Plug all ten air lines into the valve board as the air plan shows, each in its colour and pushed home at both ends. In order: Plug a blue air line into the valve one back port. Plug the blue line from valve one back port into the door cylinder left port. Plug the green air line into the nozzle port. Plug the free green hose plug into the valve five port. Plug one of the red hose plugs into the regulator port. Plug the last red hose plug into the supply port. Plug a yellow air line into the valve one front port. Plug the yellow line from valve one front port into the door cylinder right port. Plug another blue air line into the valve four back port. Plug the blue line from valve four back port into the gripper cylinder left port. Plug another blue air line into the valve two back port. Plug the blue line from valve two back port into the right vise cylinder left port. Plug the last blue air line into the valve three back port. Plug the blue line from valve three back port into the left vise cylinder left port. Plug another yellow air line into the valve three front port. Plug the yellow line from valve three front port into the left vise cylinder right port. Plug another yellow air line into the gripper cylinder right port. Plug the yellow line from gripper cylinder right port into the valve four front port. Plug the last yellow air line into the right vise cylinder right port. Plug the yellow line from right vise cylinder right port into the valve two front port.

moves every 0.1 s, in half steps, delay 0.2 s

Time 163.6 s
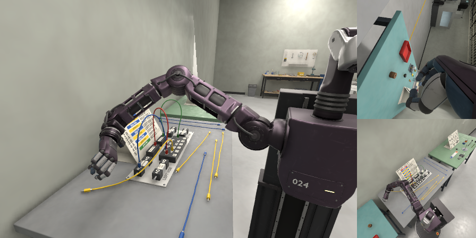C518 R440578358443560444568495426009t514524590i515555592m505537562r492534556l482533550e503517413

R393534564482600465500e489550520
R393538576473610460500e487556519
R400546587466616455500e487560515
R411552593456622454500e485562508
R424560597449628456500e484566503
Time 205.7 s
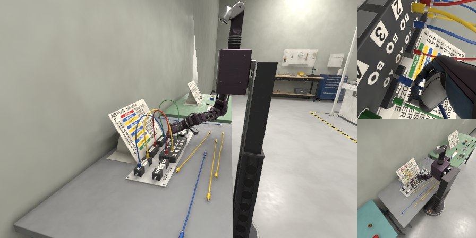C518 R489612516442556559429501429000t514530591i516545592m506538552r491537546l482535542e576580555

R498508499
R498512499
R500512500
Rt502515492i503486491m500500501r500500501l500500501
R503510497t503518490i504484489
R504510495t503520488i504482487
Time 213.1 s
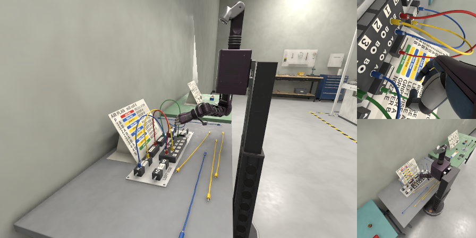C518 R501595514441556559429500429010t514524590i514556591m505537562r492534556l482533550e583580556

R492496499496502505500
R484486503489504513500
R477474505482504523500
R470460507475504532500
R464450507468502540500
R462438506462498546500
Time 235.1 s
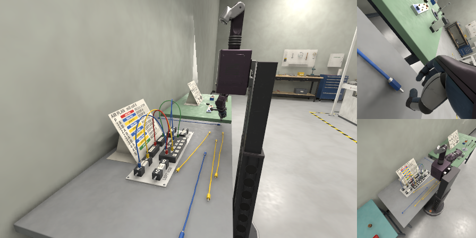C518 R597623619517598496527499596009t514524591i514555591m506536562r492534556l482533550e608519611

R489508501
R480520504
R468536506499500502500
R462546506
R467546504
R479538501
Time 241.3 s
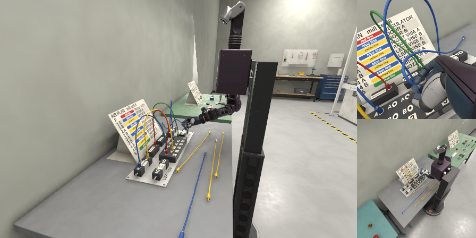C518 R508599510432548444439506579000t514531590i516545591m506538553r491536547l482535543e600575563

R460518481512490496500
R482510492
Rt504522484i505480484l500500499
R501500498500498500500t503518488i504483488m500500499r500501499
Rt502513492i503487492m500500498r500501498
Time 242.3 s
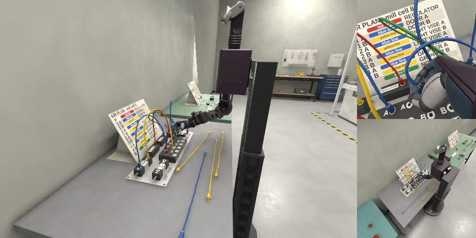C518 R495604501440554441430500571000t514530591i516545592m506538551r491537546l481535542e585579559

hold
hold
R489508488
R478514478
R462524462499500502500
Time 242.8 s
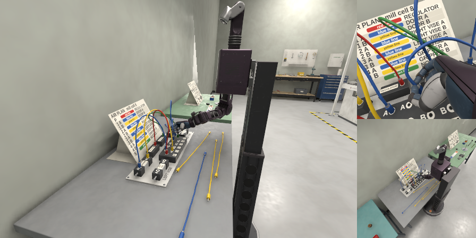C518 R495604502440554441430500571000t515531591i516545592m506538552r491537546l481535542e585579559

R454530453497500503500
R454534453497500503500t502514492i502487492
R464532463t502516490i503485490e464504461
R480524479t502518488i503483488
R490516491500500500500t503520486i504482486
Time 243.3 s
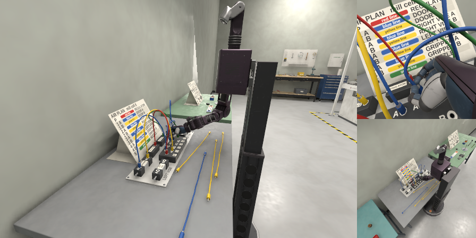C518 R486610493439552440430500571000t515531591i516545592m506538552r491537546l481535542e578581549

Rt503520487i504482487
Rt502515491i503486491m500500499
Rt501512493i502489493
hold
Rm500500501
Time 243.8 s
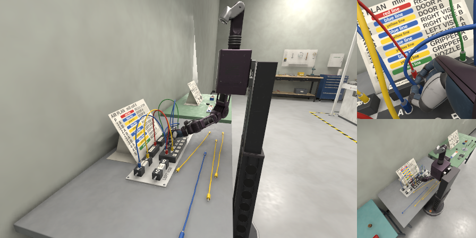C518 R484613490439551440430500571000t514531591i516545592m506538552r491537546l481535542e575581546

hold
hold
R499502497
R499504497
R499506497
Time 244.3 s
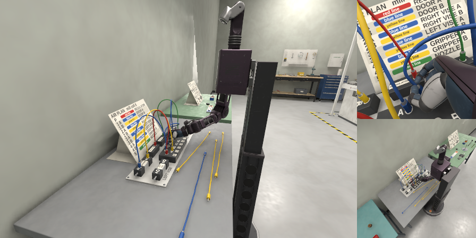C518 R484613490439551440430500571000t515530591i516545592m506538553r491537546l481535542e575581546

R499510497
R501510498
hold
R503502503t502513493i502488493
R504500506
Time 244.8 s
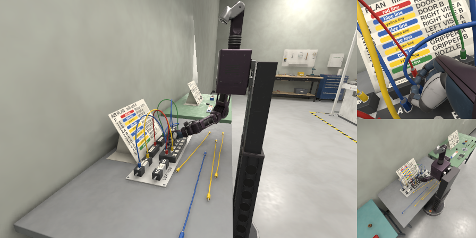C518 R484615490439551440430500571000t515530591i516545592m506538553r491537546l481535542e575581545

R506500506
R508500507501500498500t502516491i503486491
R510500509503500497500t503518489i504484489r500500501
R510500509t503520486i504482486
R510502509503500497500t504522484i505480484
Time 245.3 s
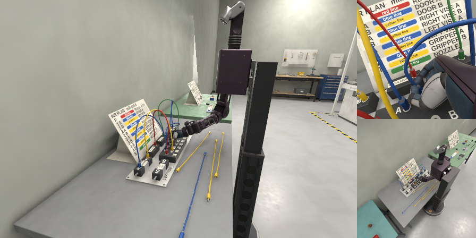C518 R485614491439551440430500571000t515530591i516545592m506538553r491537546l481535542e576581546

R510502509503500497500t504524483i505479482
R508504507t504524482
R505508504
R504508501501500498500
R502508501
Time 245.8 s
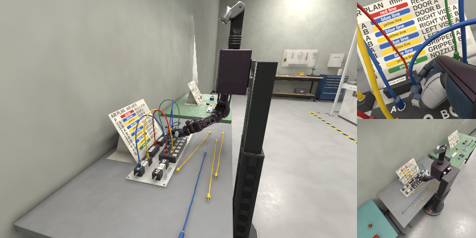C518 R487614493440554441430500571000t515531591i516545592m506538553r491537547l481535542e578581548

hold
hold
hold
R501508498t504525482i505478481
R501512496t504526480i505477479
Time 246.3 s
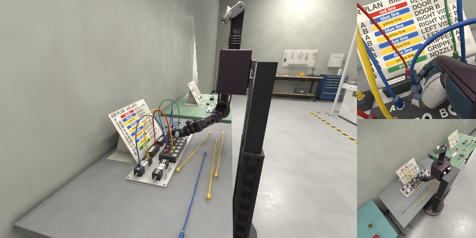C518 R487614493440554441430500571000t515531590i516545591m506538553r491537547l481535542e578581548

R501516496
R501518498
R502522501
R501524503
R501522503
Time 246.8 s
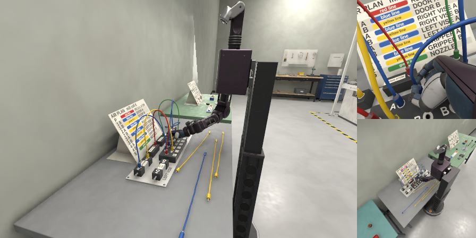C518 R487615493440553441430500571000t515531590i516545591m506538553r491537547l481535542e578581547

Ri505477480
R502516501t504525481
hold
hold
R504508501t503523484i504479484m500500501r500499500l500500501
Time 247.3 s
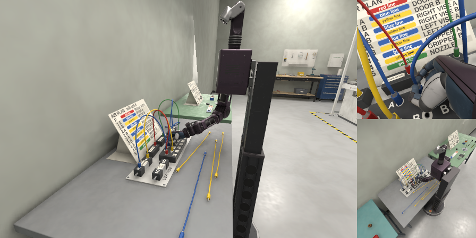C518 R487617493440553441430500571000t515532590i516545591m506538553r491537547l481535542e578581546

R502506501t502512493i502490493m500499504r500498502l501499503
R502502501t500498499i499504499m500498507r500498506l500499504
R502500501t499493501i498510501m500499506r500498507l501498506
Rt500492501i499510501m500500503
R502498501t500492501i499508501m500500502
R506492506t500497500i500502500m500500503r500500501l500500502e501498515
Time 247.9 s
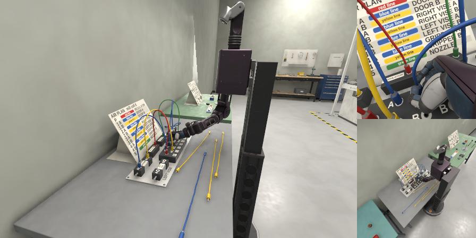C518 R487617493440554441430500571004t515527590i515552591m506536559r491534553l482533548e578581547

R517484512502498501500r500500501
R540474519505496504500t500501500
R565468521508490507500i500499500
R589466523513484511500
R604468522516480514500e574476569
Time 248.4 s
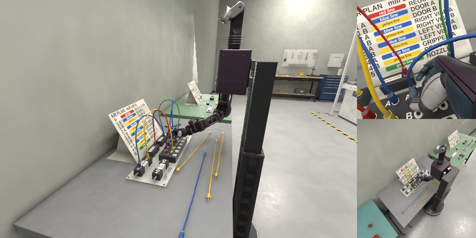C518 R493613496441555441429498570010t514523590i515556591m506537562r491534555l482533550e581580551

R610472524520476515500e574466575
R610474526521474513500e569458578
R604478534523472512500e562450581
R597484545525472513500e552442586
R578492557528472509500
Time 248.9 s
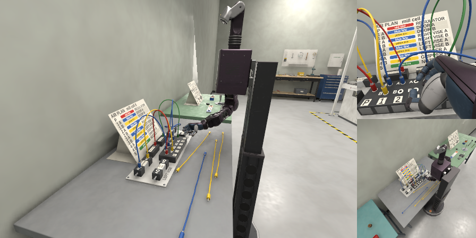C518 R518606502446558439418480554010t515523590i515555591m506537562r491534556l482533550e598574567

R555502571532472506500
R523514583533474502500
R494522595532476498500
R471524602532480492500
R457522606533482488500
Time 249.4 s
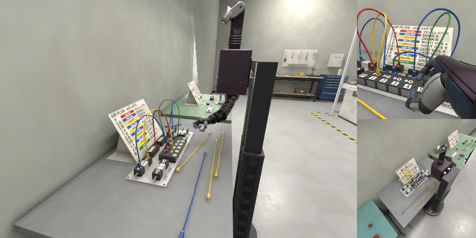C518 R533606519456570445410465527010t515523590i515555591m506537562r491534556l482533550e606559588

R452516606534484486500e451440566
R450506608532484485500
R448496607533484483500
R447490605533484482500
R442488601535484482500
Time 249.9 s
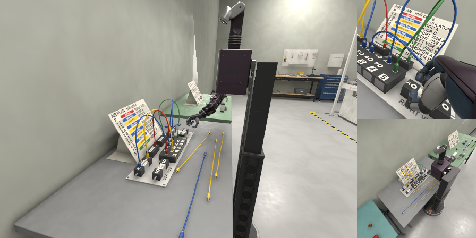C518 R523611546471587461405470504010t515523590i515555591m506537562r491534556l482533550e596545604

R436494597537484485500
R430502593535482488500
R424512589535480490500
R419520585535478495500
R417526580535476497500
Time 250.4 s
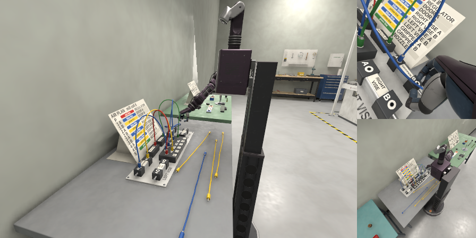C518 R509610571487598485403484483010t515523590i515555591m506537562r491534556l482533550e582531613

R414530577536476499500
R414534575536476499500
R416536571534476499500
R419536566532478500500
R435526550525482502500
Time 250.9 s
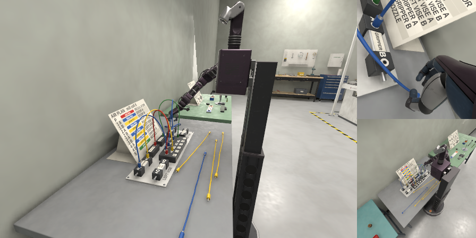C518 R488618592489599511408494461010t515523590i515555591m506537562r491534556l482533550e560528612

R455520534518486502500
R478510516
R494504504506498500500
hold
hold
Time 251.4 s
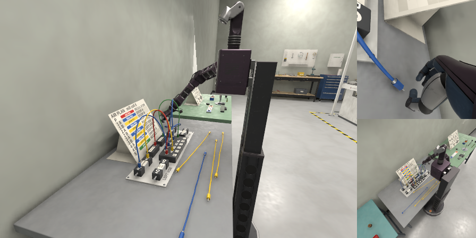C518 R476623602486596525414501450010t515523590i515555591m506537562r491534556l482533550e544530604

R501498496
R504502493500498500500
R508508488500492500500
R514518482499482502500
R520530477499474502500
R520536477497474501500
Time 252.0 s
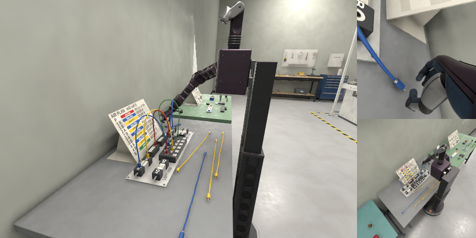C518 R477624601486596526415501448010t515523590i515555591m506537562r491534556l482533550e544530604

R514534482497482501500
R508528490499490502500
R504518495
R501508496
R501502496
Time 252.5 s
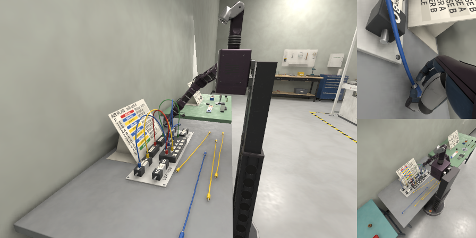C518 R480632597481596522425500434010t515523590i515555591m506537562r491534556l482533550e546538602

R501500498
hold
Rt500504500i500495500
hold
Rt500504500i501495500
Ri501495500
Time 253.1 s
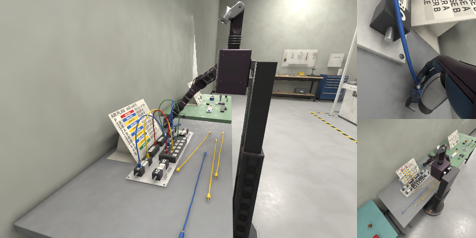C518 R480633597480596522425500434009t515524590i515554591m506537562r491534556l482533550e546539601

Rt500502500i501495500
Rt500497500i500495500
Ri500495500
Rt500501499i500499499
Rt500505499i500498498m500500498r500500498l501500498
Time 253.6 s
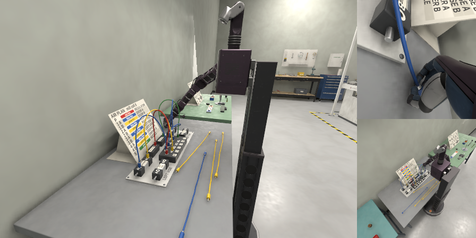C518 R480633597480596522425500434001t515528590i516546592m506537562r491534556l482533550e546539601

Rt501507498i501497497m500500497
Ri501497498r500500497
Rm500500497l500500498
Rt500504499i500496499r500500498
Rm500500497r500500498l501500498
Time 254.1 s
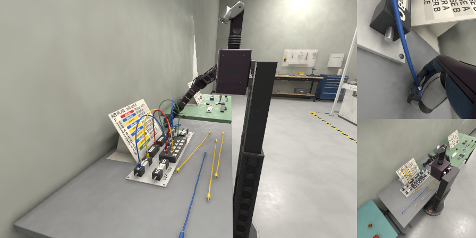C518 R480633597480596522425500434000t515529590i516544591m506537560r492534554l482533549e546539601

Rt500505498r500500498l501501498
Ri501495498m500500497r500500498
Rt501506498i501495497r500500498l500500498
R501496498m500500498r500500498l500500498
Rt501506498i501494497m500501498r500501498
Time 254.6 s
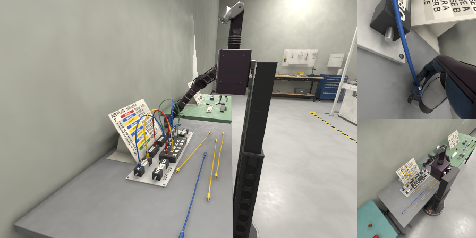C518 R480633597480596522425500434000t514530590i516544591m506537556r492534551l483534546e546539601

R503496499
Rt501506498r500501499l500501499
Rt501507497r500501499
Ri501493496
Ri501494497
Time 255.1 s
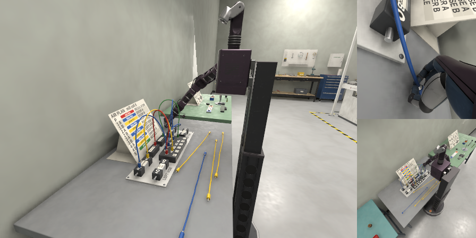C518 R480633597480596522425500434000t514530590i516543591m506538553r492534548l482534544e546539601

R501496496t500500504i499502503m500500502r500500501l500500501
R501490496t499483511i497518510m499499506r500499503l500499503
R501484498t498475511i496533510m499500506r500499507l500499504
R501482498t499473507i498530506m500500503
R501484498i500519501m500500504
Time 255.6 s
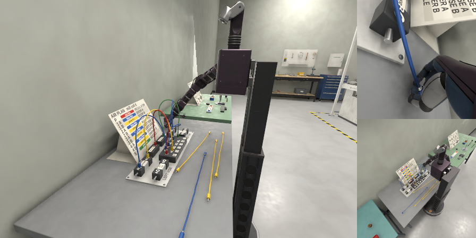C518 R480632597480596522425499434003t514527595i515548596m506537555r492535549l482534544e546538602

R501486498t500491500r500500502l500500501
Ri500502500l500500501
Rt499499500l500500501
Rl501499502
Rt501500500
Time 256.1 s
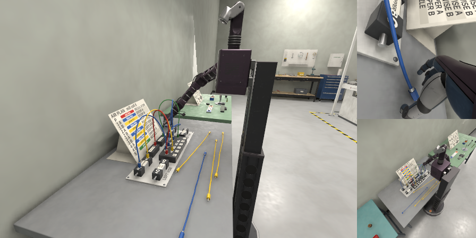C518 R480629597480596522425499434045t513500602i513579602m505537562r492534555l482534548e547535604

Rt501500500l500500501
Rl500500501
hold
R501494498
R503486499
R499478502
R496474505
R492476510t500506495i500490490
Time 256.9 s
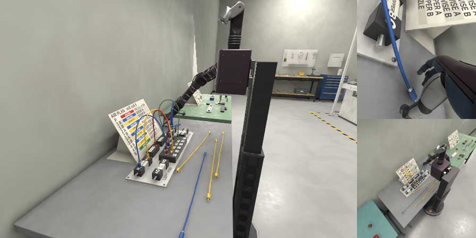C518 R480627597480596522425500434045t513500602i513579602m505537562r492534555l482533550e547534604

R487484513t500512489i500488489
R484492516t500511490i501490491
R482494517t500509494i501491497
R486496516t501508497i502488499
R490498511t501507499i500499499
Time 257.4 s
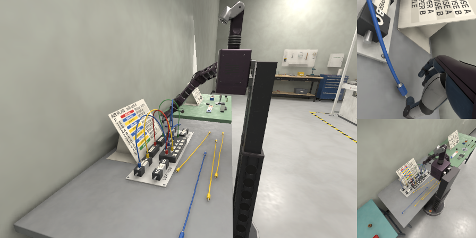C518 R478624601480596522425499434027t513512592i513566592m505537562r492534555l482533550e545530605

Rt500506498i500498498m500500499r500500499l500500499
R497500501t500506500i500496500m500500501r499500500l501500500
Rt500498500i501496500m500499500l500500499
Rt500501499i501492498m500500498r500500498l500500498
Rt501502500i500498500m500500501r500500501l500500501
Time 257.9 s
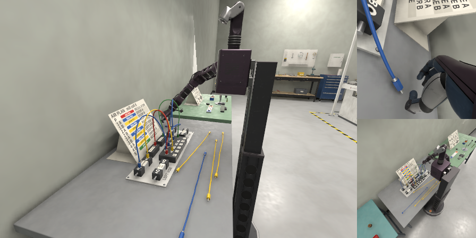C518 R475624603480596522425500434013t514522590i514557591m505537562r491534555l482533550e543531603

Ri500500501m500500501r500500501l500500501
Rt500500501i500500501r500500501
R503498497t500501501i500501501
R507504492500502500500t500503499i500497499m500500499
R513514485501506498500t500501500i500501500m500501500
R521526480501508498500
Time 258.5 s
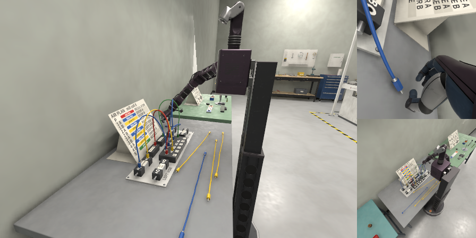C518 R475624603480596522425500434010t514522591i515554591m505536562r492534555l482533550e543531603

R525534477502508501500m500500501
R519534481502506501500
R513528487
R504518493500502500500
R501512496
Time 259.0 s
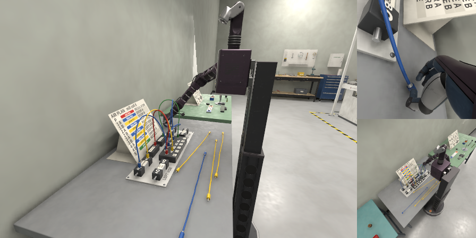C518 R480630599482596523421500438010t514524591i515555591m505537563r492534555l482533550e546536603

hold
R501500498
hold
Rt500505500i500495500
hold
Ri500495500
